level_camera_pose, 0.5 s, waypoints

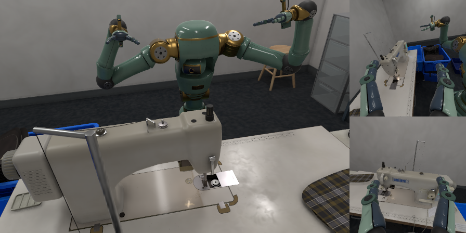R -182 216 807, 27 7 -96, -95 -14 -28, 83, tips 0 -49 96, 0 49 97. L 292 189 857, -93 12 -35, -31 27 91, 83, tips 0 50 96, 0 -49 97. Camera 1369, -3 54 84, 100 5 0
R454554452527507404405486472083t500500500i500500500 L573547464407512465469527591083t500500500i500500500

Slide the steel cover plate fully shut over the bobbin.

L571553460411518457462524589083
